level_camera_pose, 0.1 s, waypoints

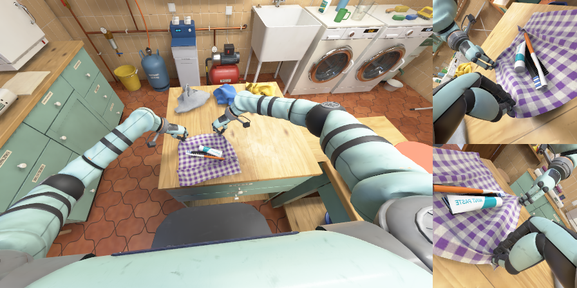R 15 577 425, -3 100 4, -98 -2 -21, 0, tips 13 26 104, 18 36 103, 4 34 103. L -157 557 374, 0 99 10, -96 3 -29, 0, tips 11 -42 101, 19 -43 105, 6 -45 106. Base. Head -6 54. Camera 1425, 1 85 53, 100 -1 0
R504644356497600504402498479000t500500500i500500500m500500500 L461639343500599510404503471000t500500500i500500500m500500500 B500500500 E500500

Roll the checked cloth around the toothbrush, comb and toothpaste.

R504641355496600508403498477000t504533483i496480487m500492495 L461640343501600510404503471000t507476484i496521488m498512493 E500499
